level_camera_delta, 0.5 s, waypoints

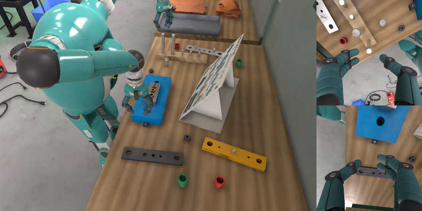R -86 649 616, 0 100 0, 100 0 6, 35, tips 0 -27 146, 12 25 147, -12 25 146. L 21 581 1202, 0 100 0, -73 0 -68, 47, tips 0 33 145, 12 -31 147, -12 -31 147. Base. Camera 784, -1 71 70, 100 1 0

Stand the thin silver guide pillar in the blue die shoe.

R500500500500500500501t500500500i500500500m500500500 L499509500499500500490t500495500i500505500m500505500 B500500500
